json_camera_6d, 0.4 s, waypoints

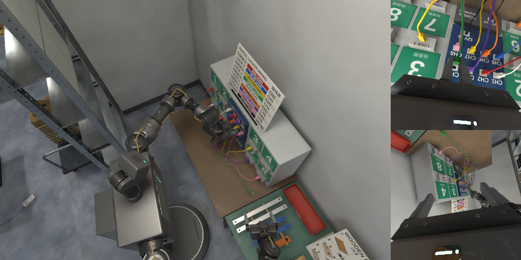R 302 410 1170, 2 -43 90, -99 8 6, 110. L 229 10 1493, 69 9 72, -41 -77 49, 15. Base. Camera 1643, -10 -49 -86
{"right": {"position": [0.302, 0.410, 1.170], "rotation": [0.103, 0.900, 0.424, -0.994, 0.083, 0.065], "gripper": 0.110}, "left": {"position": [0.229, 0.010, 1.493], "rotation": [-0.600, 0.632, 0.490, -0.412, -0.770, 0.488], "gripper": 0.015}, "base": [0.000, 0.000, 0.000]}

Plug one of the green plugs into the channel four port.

{"right": {"position": [0.303, 0.411, 1.170], "rotation": [0.103, 0.900, 0.424, -0.994, 0.084, 0.065], "gripper": 0.110}, "left": {"position": [0.230, 0.008, 1.494], "rotation": [-0.600, 0.632, 0.490, -0.415, -0.770, 0.486], "gripper": 0.000}, "base": [0.000, 0.000, 0.000]}
